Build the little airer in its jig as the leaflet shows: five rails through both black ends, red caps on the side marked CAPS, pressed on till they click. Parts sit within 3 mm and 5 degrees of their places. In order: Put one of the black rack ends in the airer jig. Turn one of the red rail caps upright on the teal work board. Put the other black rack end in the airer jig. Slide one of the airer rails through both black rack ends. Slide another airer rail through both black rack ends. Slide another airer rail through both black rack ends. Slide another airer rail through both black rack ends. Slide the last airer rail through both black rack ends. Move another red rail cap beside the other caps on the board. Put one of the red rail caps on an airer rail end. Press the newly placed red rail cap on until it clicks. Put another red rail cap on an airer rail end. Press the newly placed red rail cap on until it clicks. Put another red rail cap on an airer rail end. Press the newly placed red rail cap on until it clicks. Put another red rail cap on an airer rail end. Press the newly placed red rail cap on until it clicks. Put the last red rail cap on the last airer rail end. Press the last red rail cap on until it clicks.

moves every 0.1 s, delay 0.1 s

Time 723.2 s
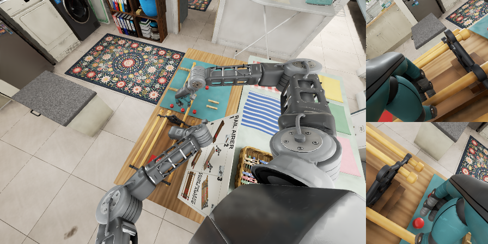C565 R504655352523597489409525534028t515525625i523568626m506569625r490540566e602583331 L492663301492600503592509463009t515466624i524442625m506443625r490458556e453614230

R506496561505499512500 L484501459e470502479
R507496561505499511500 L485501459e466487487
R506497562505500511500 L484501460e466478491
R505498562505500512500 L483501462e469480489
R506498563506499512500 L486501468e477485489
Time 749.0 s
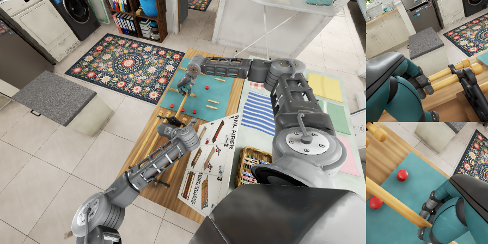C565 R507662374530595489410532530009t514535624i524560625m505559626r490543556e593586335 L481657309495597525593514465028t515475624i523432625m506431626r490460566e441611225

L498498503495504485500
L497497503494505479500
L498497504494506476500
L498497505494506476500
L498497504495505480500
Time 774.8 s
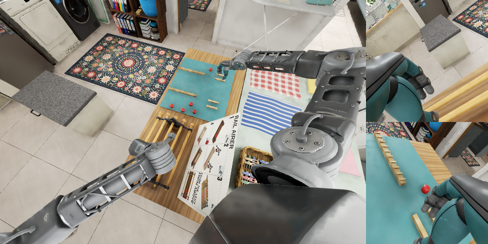C565 R570659413500600500477500597042t515518624i524576625m506575625r490540566e619567321 L458640279492600504592509462028t515475624i524432625m506432625r490460566e414584212

R547497539501521500500
R545498537501520499500
R534499529501516499500
R522499520501511499500
R511499510500506499500
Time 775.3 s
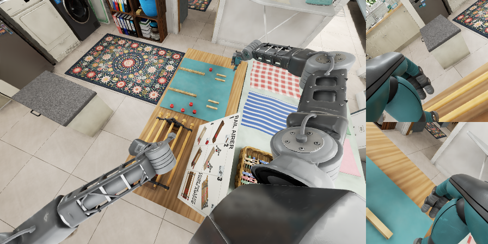C565 R593657432500600500511500599042t515518624i524576625m506575625r490540566e613574326 L458640279492600504592509462028t515475624i524432625m506432625r490460566e414585212

hold
hold
R500501500
B501501500
R500500500 B509503501
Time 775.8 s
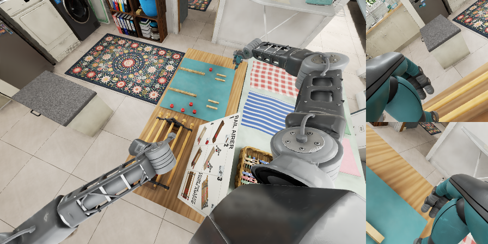C565 R595657433500600500515500599042t515518624i524576625m506575625r490540566e611575327 L458640279492600504592509462028t515475624i524432625m506432625r490460566e414585212

B522508504
B536514507
B546518508
B550519508
B547517508
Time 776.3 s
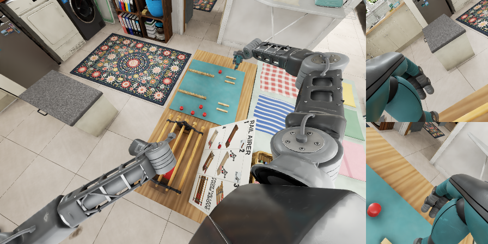C566 R592658432500600500514500599042t515518624i524576625m506575625r490540566e613576324 L457640277492600504592509462028t515475624i524432625m506432625r490460566e416585208

B538513507
B524508504
B509503501
hold
hold
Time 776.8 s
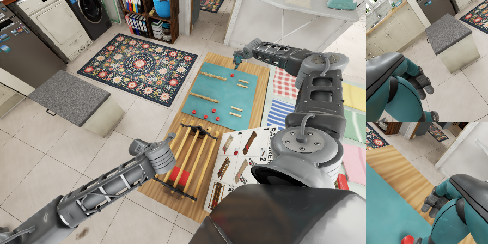C565 R594657433500600500515500599042t515518624i524576625m506575625r490540566e611574327 L458639279492600504592509462028t515475624i524432625m506432625r490460566e414584212

hold
hold
hold
hold
R500509499
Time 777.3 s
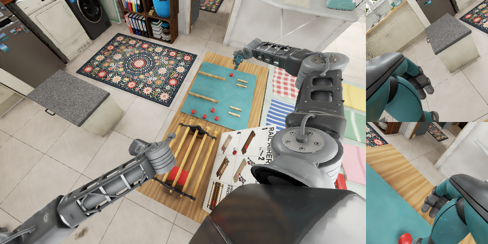C565 R594656433500600500514500599042t515518624i524576625m506575625r490540566e610574327 L457639279492600504592509462028t515475624i524432625m506432625r490460566e413584212

R501519498
R501527497
R501529497
R501526499
R501521500
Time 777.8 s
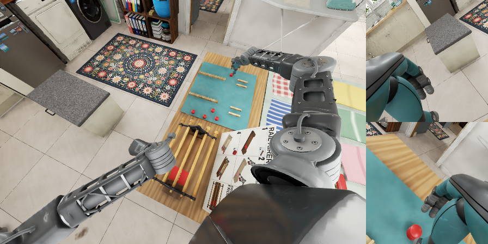C565 R594668432500600500514500599042t515518624i524576625m506575625r490540566e608578328 L457639279492600504592509462028t515475624i524432625m506432625r490460566e413584212

R500517500
R500514500
R500508500
hold
hold
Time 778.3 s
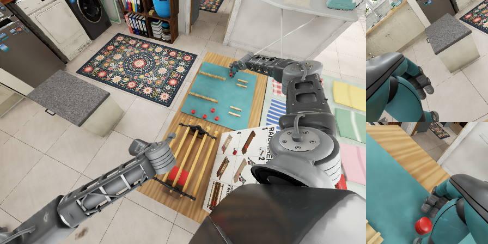C565 R595675432500600500514500599042t515518624i524576625m506575625r490540566e604583330 L457639279492600504592509462028t515475624i524432625m506432625r490460566e413584212

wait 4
R501500500
hold
hold
hold
Rt500505500i500495500m500495500
hold
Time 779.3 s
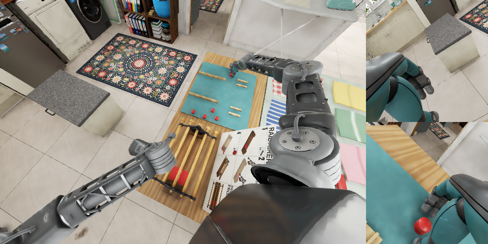C565 R595675432500600500514500599042t515518624i524576625m506575625r490540566e604583329 L457639279492600504592509462028t515475624i524432625m506432625r490460566e413584212

Ri500495500m500495500
Rt500503500i500495500m500495500
Rt500503500i500495500m500495500
Rt500503500i499495500m500495500
Rt500504500i499495500m500495500
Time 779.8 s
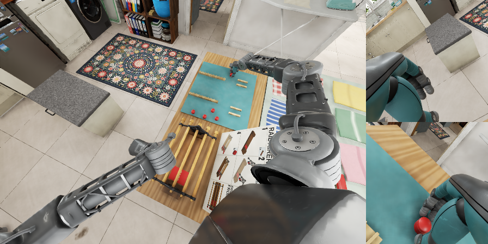C565 R595675432500600500514500599027t515524624i524567625m506566625r490540566e604583329 L457639279492600504592509462028t515475624i524432625m506432625r490460566e413584212

Rt500504500i500495500m500495500
Rt500504500i500495500m500495500
Rt500501500i500495500m500495500
Rt500503499i500499499m500499499
Rt501510497i499497498m500497498r500501498
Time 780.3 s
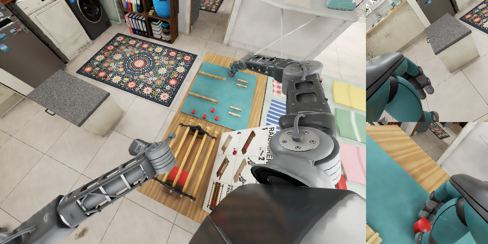C565 R595675432500600500514500599019t515526625i524561626m507560626r490540566e604583329 L457639279492600504592509462028t515475624i524432625m506432625r490460566e413584212

Rt502517495i499494498m499495497r500500497
Rt501517495i499492498m499493497r500500497
R500494500r500500497
R500483499i498491497m500492497r500500497
R497474495500498500500r500500497
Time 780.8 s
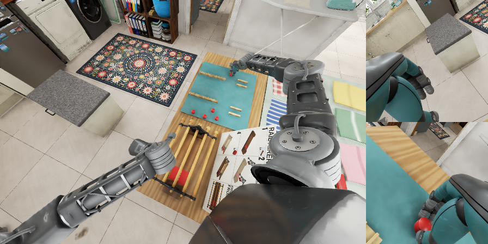C565 R595673432500600500514500599016t515529624i524561625m506560625r490540562e605583329 L457639279492600504592509462028t515475624i524432625m506432625r490460566e413584212

R490471487500495500500r500500497
R479477476500490500500
R468489463500485500500r500501497
R462498455499482501500
R461501451499480501500
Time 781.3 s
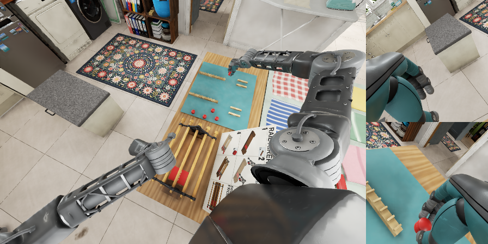C565 R584662419501600501497499600016t515529624i523561625m506560625r490541557e615570324 L457639279492600504592509462028t515475624i524432625m506432625r490460566e413584212

R461501451499480500500r500501499
R461501452499480500500
R459501453499480501500e508493492
R458499452500481501500
R458498452500481501500
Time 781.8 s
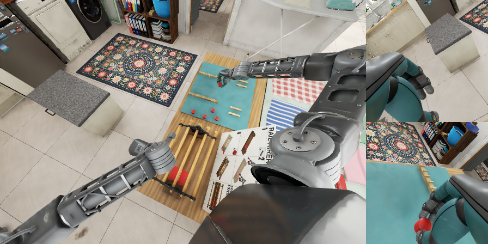C565 R562663394500600501460500592016t515529624i523561625m506560625r490542556e621562317 L457639279492600504592509462028t515475624i524432625m506432625r490460566e413584212

R460500452499480500500
R459499453499480500500
R459499452499481500500
R462503455499482500500
R467511461499484501500
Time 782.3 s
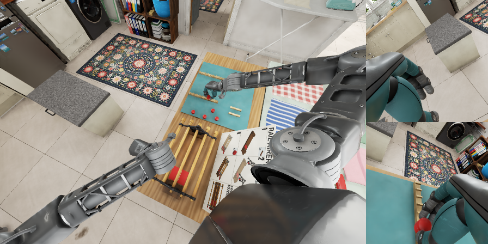C565 R540662367500600500430500572016t515529624i523561625m506560625r490542556e622560316 L457639279492600504592509462028t515475624i524432625m506432625r490460566e413584212

R477519472500489501500
R489527487500495500500
R497527498
R501521500
R501512500
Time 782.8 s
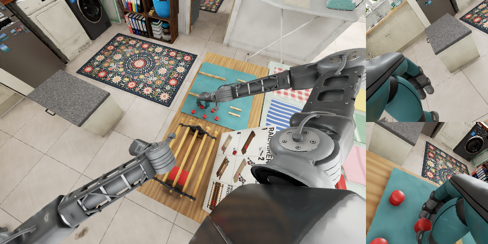C565 R532674358500600500421500562016t515529624i523561625m506560625r490542556e618568321 L457639279492600504592509462028t515475624i524432625m506432625r490460566e413584212

R501505500
hold
hold
hold
Rt501508498i499496499m500496499
Rt500499500i500499500m500499500
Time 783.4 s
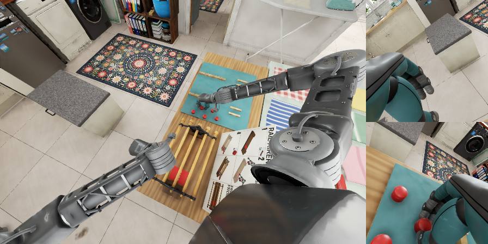C565 R532676358500600500421500562016t515529624i523561625m506560625r490542556e617569322 L457639279492600504592509462028t515475624i524432625m506432625r490460566e413584212

R499500500t500498500i500502500m500502500
Rt500496500i500504500m500504500
Rt500490500i500512500m500513500r500499502
Rt500489500i500513500m500514500r500499505
Rt500495500i500509500m500510500r500498506
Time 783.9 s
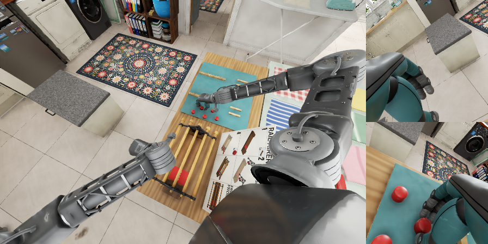C565 R532676358500600500421500562028t515523624i523567625m506566625r490542557e617569322 L457639279492600504592509462028t515475624i524432625m506432625r490460566e413584212

Ri500503500r500499506
Rr500500505
Rr500500503
hold
R500499500r500500501
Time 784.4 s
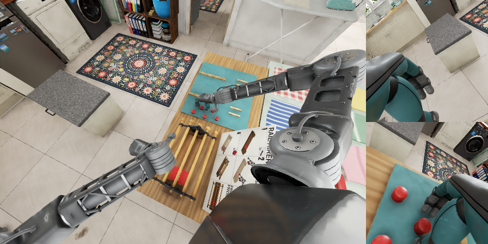C565 R532676358500600500421500562042t515518624i523575625m506576625r490540565e617569322 L457639279492600504592509462028t515475624i524432625m506432625r490460566e413584212

R500496500
R500492500
R499483499
R498470499500499500500
R487467498500493500500
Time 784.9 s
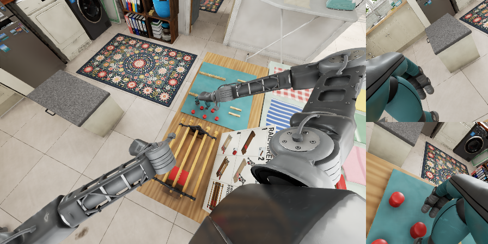C565 R531670358500600500421500562042t515518624i523575625m506576625r490540566e618567321 L457639279492600504592509462028t515475624i524432625m506432625r490460566e413584212

R470475498500485500500
R455486497499478500500
R448494496499475500500
R447497494500474500500
R447499494501474500500
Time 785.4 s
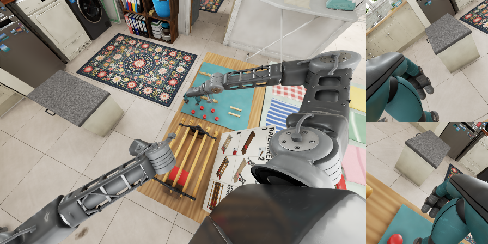C565 R511660356500600500405500531042t515518624i523575625m506576625r490540566e614571325 L457639279492600504592509462028t515475624i524432625m506432625r490460566e413584212

R447500495501474500500
R447501496500474500500
R448500496500474501500e452527515
R450499495500475501500
R457498496501479500500
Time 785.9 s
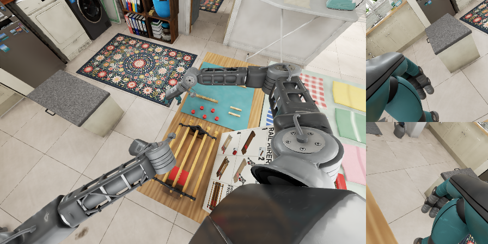C565 R482660353500600500402500483042t515518624i523575625m506576625r490540566e592589334 L457639279492600504592509462028t515475624i524432625m506432625r490460566e413584212

R468500497501484500500
R482501499500490500500
R493500500
hold
hold
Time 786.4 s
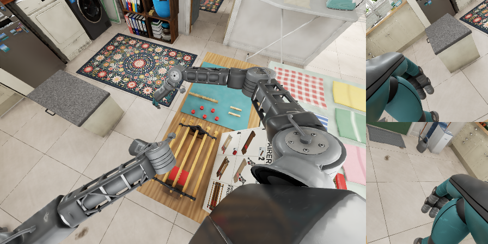C565 R470660352500600500407500463042t515518624i523575625m506576625r490540566e575595336 L457639279492600504592509462028t515475624i524432625m506432625r490460566e413584212

hold
hold
hold
R501501500
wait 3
R500498501 L500498500
R500494501e500493500 L500494500e500494500
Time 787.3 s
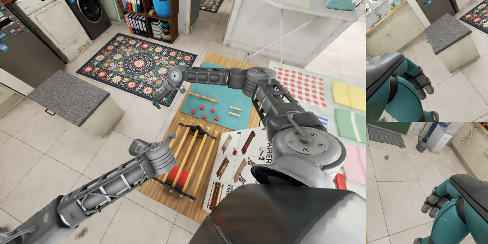C565 R470660352500600500407500463042t515518624i523575625m506576625r490540566e575595336 L457639279492600504592509462028t515475624i524432625m506432625r490460566e413584212

R500487500e500486500 L500487500e500487500
R500481500e500480500 L500481500e500481500
R500476500e501478500 L500477500e500478500
R500472500e501476501 L500472500e500476500
R500475500e501477501 L500474500e500477500
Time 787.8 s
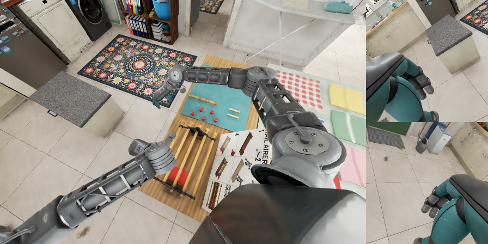C565 R474655355500600500407500462042t515518624i523575625m506576625r490540566e578590340 L461634282492600504592509462028t515475624i524432625m506432625r490460566e417579214

R500479500e500479500 L500479500e500479500
R500480500e500480500 L500481500e500480500
R500481500e500481500 L500482500e500481500
R500481500e500481500 L500481500e500481500
R500481500e500481500 L500481500e500481500
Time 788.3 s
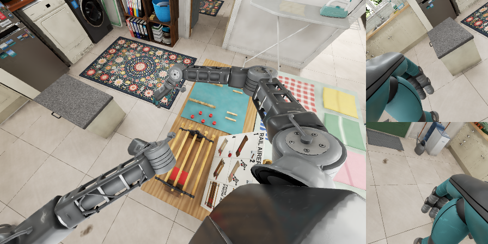C565 R471659352500600500407500463042t515518624i523575625m506576625r490540566e576595336 L458638279492600504592509462028t515475624i524432625m506432625r490460566e414584211

R499481500e500481500 L500481500e500481500
R500482500e500482500 L500482500e500482500
R500483500e500482500 L500483500e500482500
R500482500e500482500 L500482500e500482500
R500482500e500482500 L500482500e500482500
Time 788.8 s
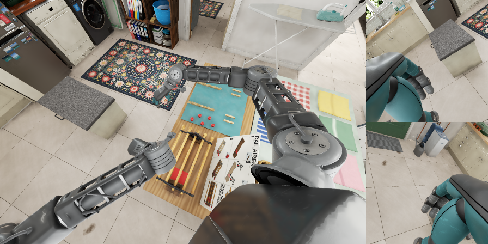C565 R473658351500600500407500463042t515518624i523575625m506576625r490540566e577594336 L459637278492600504592509462028t515475624i524432625m506432625r490460566e415583211

R500487500e499484499 L500487500e501484500
R500494500e499489499 L500494500e501489500
hold
hold
hold
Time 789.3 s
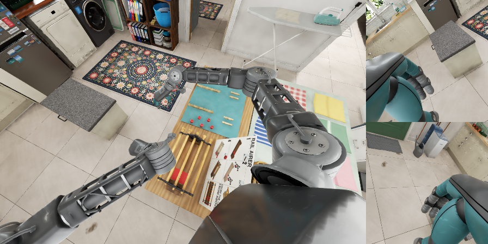C565 R473661351500600500407500463042t515518624i523575625m506576625r490540566e577596335 L459641278492600504592509461028t515475624i524432625m506432625r490460566e415585211

hold
hold
B500500497
B501501489
B502501479
B503501469
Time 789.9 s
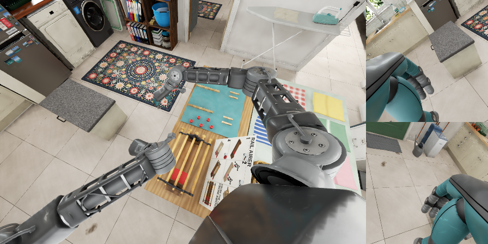C565 R474661352500600500407500464042t515518624i523575625m506576625r490540566e578596334 L460640278492600504592509461028t515475624i524432625m506432625r490460566e415585211

B504502459
B505502451
B506502443
B507503436
B507504431
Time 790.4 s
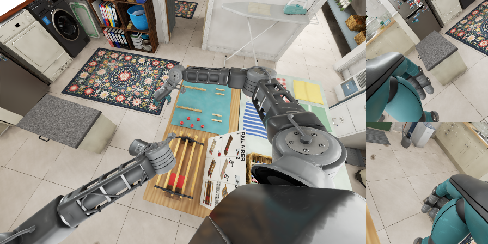C565 R475657355500600500406500466042t515518624i523575625m506576625r490540566e579592335 L459636282492600504591509459028t515475624i524432625m506432625r490460566e413581216

B507505427
B507505423
B506505421
B506505420
B506505421
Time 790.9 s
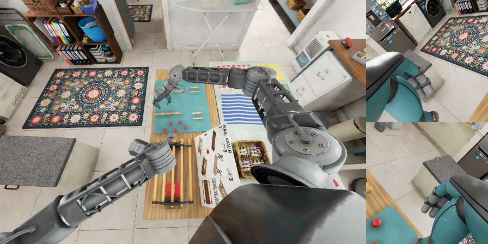C565 R472663352500600500406500465042t515518624i523575625m506576625r490540566e576598333 L457642279492600504591509459028t515475624i524432625m506432625r490460566e411587213

B505506423
B504506426
B503505430
B503504436
B502504443
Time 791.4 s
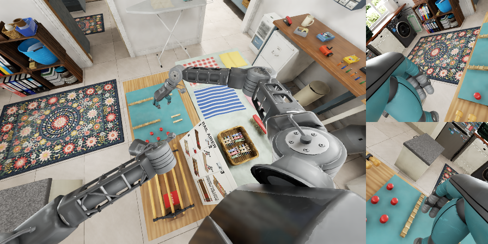C565 R472660355500600500407500464042t515518624i523575625m506576625r490540566e576595338 L458639282492600504591509460028t515475624i524432625m506432625r490460566e413584215

B501504451
B501503459
B501502468
B501501477
B500501488
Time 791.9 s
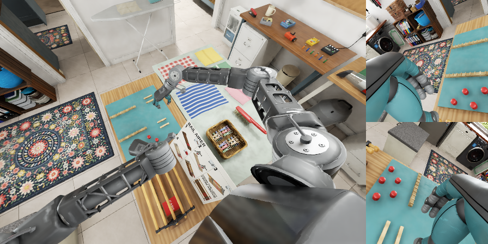C565 R471659355500600500407500463042t515518624i523575625m506576625r490540566e575594339 L457638282492600503592509461028t515475624i524432625m506432625r490460566e413583214

hold
hold
hold
hold
hold
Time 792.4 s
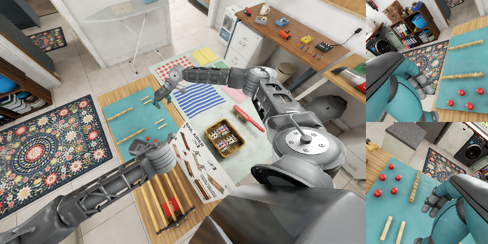C565 R469659354500600500407500462042t515518624i523575625m506576625r490540566e574594339 L457638281492600504592509462028t515475624i524432625m506432625r490460566e413583213

hold
hold
L501501501500501499500
L503502504499502498500e500505499
L505505509499505496500e503512499
L508508514498508494500e503517497
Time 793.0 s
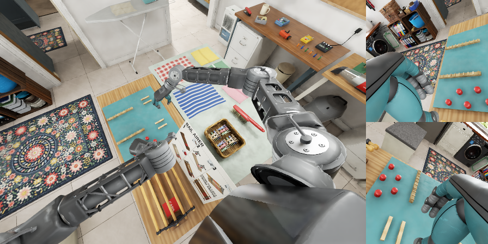C565 R469659354500600500407500462042t515518624i523575625m506576625r490540566e574594339 L458639282494600503591506460028t515475624i524432625m506432625r490460566e413584213

L508510518498511493500e504521496
L509511522499513492500e505526494
L507513524499515491500e507531492
L504515526500517491500e509534489
L499518526502518493500e511537486
